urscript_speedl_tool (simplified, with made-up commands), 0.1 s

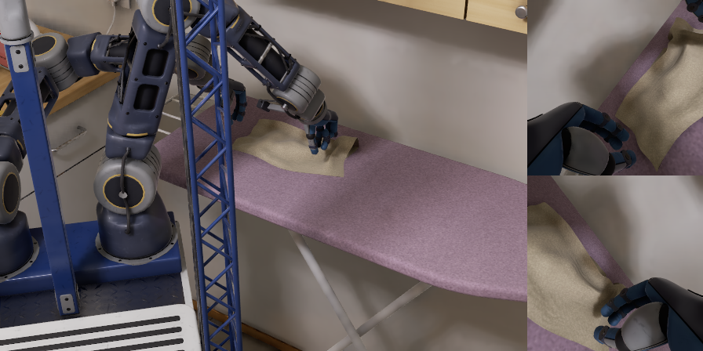R 89 965 1567, 0 100 0, 54 0 84, 10, tips 13 28 105, 20 51 106, 5 51 105, -8 34 55. L -90 951 1668, 0 100 0, -59 0 -81, 10, tips 13 -28 105, 20 -51 106, 5 -51 105, -8 -33 56. Camera 1906, -1 55 83, 100 3 0

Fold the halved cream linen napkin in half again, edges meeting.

right: speedl(in_tool([0.028, 0.054, 0.090, 0.00, 0.00, 0.00]), a=5)
right: rq_move(222)
right: set_thumb([0.000, 0.000, 0.000])
right: set_index([0.000, 0.000, 0.000])
right: set_middle([0.000, 0.000, 0.000])
right: set_ring([0.000, 0.000, 0.000])
left: speedl(in_tool([0.000, 0.000, 0.000, 0.00, 0.00, 0.00]), a=5)
left: rq_move(221)
left: set_thumb([0.000, 0.000, 0.000])
left: set_index([0.000, 0.000, 0.000])
left: set_middle([0.000, 0.000, 0.000])
left: set_ring([0.000, 0.000, 0.000])
